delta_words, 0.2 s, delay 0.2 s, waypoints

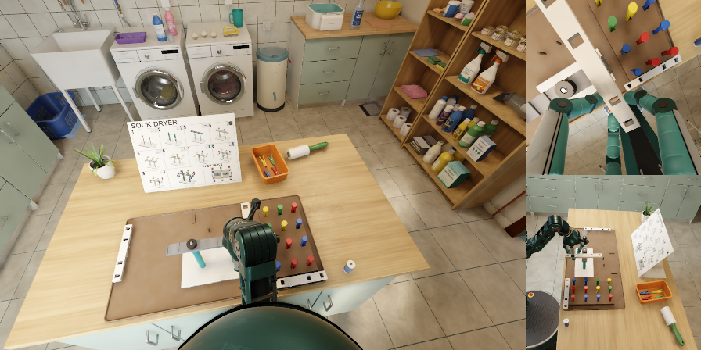R -37 632 270, 9 99 12, 64 3 -76, 32, tips 0 -23 151, 23 13 153, -20 11 151. Base. Head 5 49. Camera 1693, 0 75 66, 100 0 0

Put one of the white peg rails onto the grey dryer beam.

R left 2 down 10 away 1 tipaway 3 tipright 1 close 15t500503499i491495496m505497498 B500500500
